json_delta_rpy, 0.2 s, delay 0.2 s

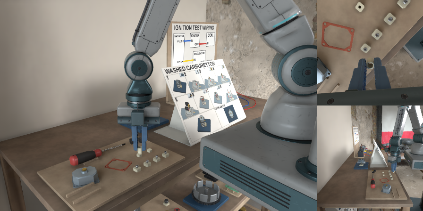R 322 294 92, 1 0 -100, -61 -79 0, 12. Base. Camera -223 633 407, 77 -57 -30, -60 -80 0

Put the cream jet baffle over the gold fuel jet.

{"arm": {"position": {"x": 46.0, "y": -14.8, "z": 6.0}, "rotation": {"roll": 0.0, "pitch": 0.1, "yaw": -4.6}, "grip": 0.00}}
